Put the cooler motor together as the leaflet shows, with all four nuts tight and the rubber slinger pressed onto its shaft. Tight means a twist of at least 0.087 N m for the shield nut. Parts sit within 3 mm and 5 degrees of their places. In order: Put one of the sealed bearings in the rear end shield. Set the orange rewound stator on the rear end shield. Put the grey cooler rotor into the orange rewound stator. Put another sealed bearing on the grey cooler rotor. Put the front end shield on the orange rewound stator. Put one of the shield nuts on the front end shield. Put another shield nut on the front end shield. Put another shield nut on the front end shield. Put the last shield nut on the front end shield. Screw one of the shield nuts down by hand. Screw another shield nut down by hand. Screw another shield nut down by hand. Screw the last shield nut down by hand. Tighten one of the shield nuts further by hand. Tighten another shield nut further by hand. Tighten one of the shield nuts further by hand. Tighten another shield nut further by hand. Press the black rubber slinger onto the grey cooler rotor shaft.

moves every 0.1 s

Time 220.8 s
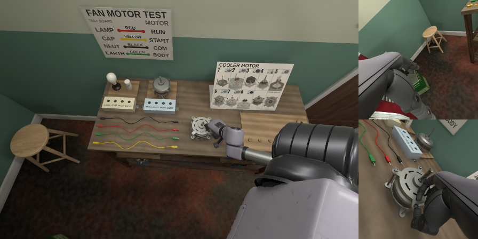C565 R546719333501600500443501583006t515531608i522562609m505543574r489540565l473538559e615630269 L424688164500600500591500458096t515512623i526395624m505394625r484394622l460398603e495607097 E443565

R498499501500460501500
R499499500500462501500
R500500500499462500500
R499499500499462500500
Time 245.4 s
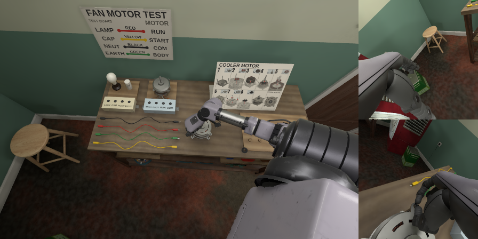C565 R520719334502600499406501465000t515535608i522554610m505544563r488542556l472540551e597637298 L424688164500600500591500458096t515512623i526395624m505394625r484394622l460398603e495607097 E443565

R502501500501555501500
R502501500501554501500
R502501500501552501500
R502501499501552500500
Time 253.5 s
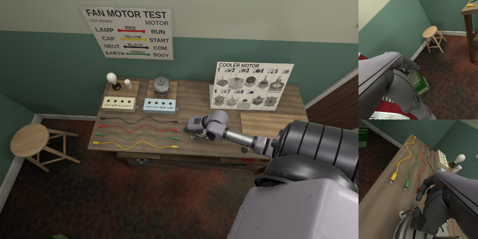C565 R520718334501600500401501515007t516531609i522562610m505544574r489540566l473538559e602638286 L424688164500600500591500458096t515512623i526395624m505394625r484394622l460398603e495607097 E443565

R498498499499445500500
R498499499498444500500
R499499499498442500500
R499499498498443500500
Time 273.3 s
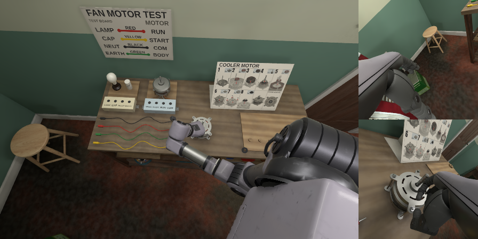C565 R522713333499600501588500548008t516530608i522563610m505544574r489540566l473538559e558653265 L424688164500600500591500458096t515512623i526395624m505394625r484394622l460398603e495607097 E443565

hold
hold
R501491501500488500500
R503482503500475500500
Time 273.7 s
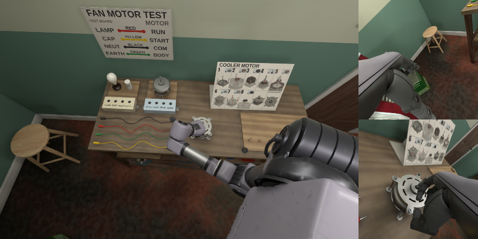C565 R522710333499600500581500558008t516530608i522563610m505544574r489540566l473538559e559653264 L423688164500600500591500458096t515512623i526395624m505394625r484394622l460398603e495607097 E443565

R506480504500464500500
R508481507500457500500
R510483509500454500500
R511487509500454500500
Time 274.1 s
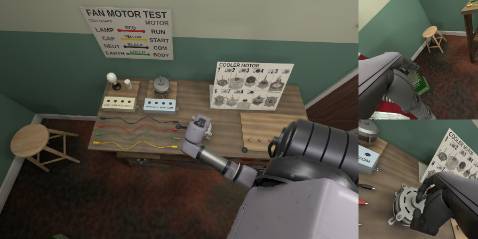C565 R525703337500600499532501595008t516530608i522563610m505543574r489540566l473538559e576650259 L424688164500600500591500458096t515512623i526395624m505394625r484394622l460398603e495607097 E443565

R511490510501453501500
R511492511500453501500
R511494511500453501500
R511495512500453501500
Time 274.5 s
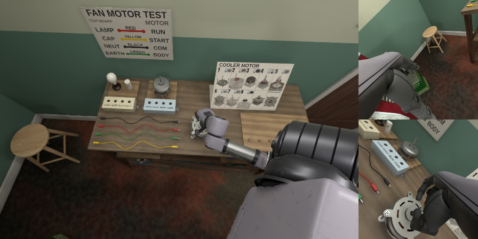C565 R530700341501600500464500593008t516530608i522563610m505544574r489540566l473538559e602640270 L424688164500600500591500458096t515512623i526395624m505394625r484394622l460398603e495607097 E443565

R512497511499454501500
R512498511499454501500
R512499511499454501500
R512500511499457501500
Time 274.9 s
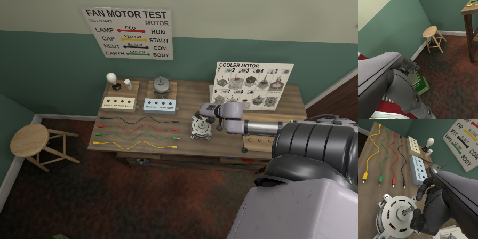C565 R535699345501600500413501550008t516530608i522563610m505544574r489540566l473538559e620618296 L424688164500600500591500458096t515512623i526395624m505394625r484394622l460398603e495607097 E443565

R510501510499464501500
R508502509499471500500
R507502507500475500500
R506502507500477500500
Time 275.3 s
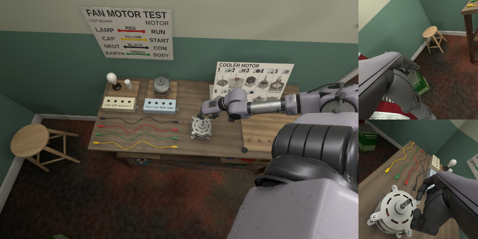C565 R538700348500600500400500509008t516530608i522563610m505544574r489540566l473538559e619603315 L424688164500600500591500458096t515512623i526395624m505394625r484394622l460398603e495607097 E443565

R506502507499478500500
R505502507499478500500
R506503507499474499500
R507505507499468499500
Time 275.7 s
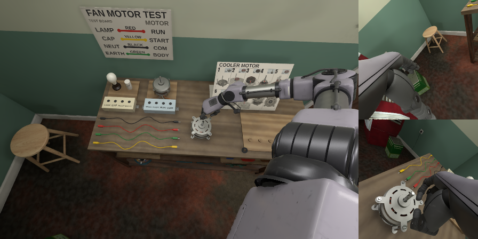C565 R541702351501600500404501473008t516530608i522563610m505544574r489540566l473538559e614598324 L424688164500600500591500458096t515512623i526395624m505394625r484394622l460398603e495607097 E443565

R508508508499462500500
R509511508499456500500
R509515508500453500500
R508519508500454499500
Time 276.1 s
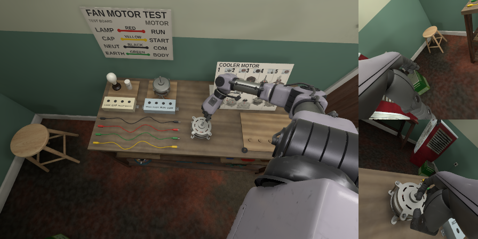C565 R544707355499600501438500421008t516530608i522563610m505544574r489540566l473538559e603615322 L424688164500600500591500458096t515512623i526395624m505394625r484394622l460398603e495607098 E443565

R505521505499461498500
R502518502499471498500
R501512501500484498500
R501504501500495498500
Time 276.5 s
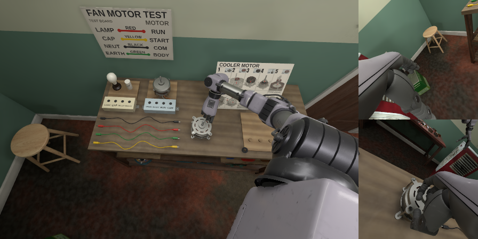C565 R545713356499600500469500405008t516530608i522563610m505544574r489540566l473538559e587629319 L424688164500600500591500458096t515512623i526395624m505394625r484394622l460398603e495607098 E443565

hold
hold
R501506500
R502511500
